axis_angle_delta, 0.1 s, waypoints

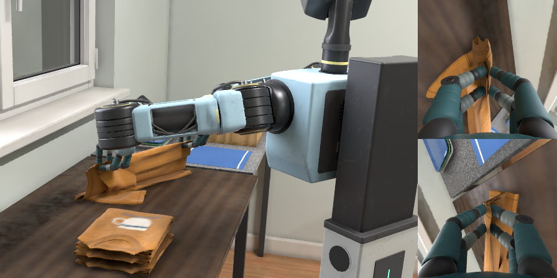R 663 -25 117, 62 17 -77, -74 -21 -64, 0, tips 19 -7 131, 19 9 131, -19 9 131, -19 -7 131. L 567 316 117, 61 16 -77, 74 21 64, 1, tips 17 9 131, 19 -8 130, -19 -10 128, -19 7 128. Base. Camera -834 1040 602, 77 -59 -25, -60 -80 6

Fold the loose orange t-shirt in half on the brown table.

right position: -1.0 -0.2 -1.0; rotation: 0.43 -0.88 -0.19 1.2; thumb: -0.1 2.3 -1.4; index: 0.0 -3.3 -2.2; middle: 0.0 -3.4 -2.3; ring: 0.0 3.4 -2.3
left position: -0.9 -0.3 -1.0; rotation: 0.31 -0.94 0.12 1.2; gripper: 0.0; thumb: 0.1 -2.3 -1.3; index: 0.0 3.1 -2.1; middle: 0.0 2.3 -1.3; ring: 0.0 -2.4 -1.6
base: 0.0 0.0 -0.1
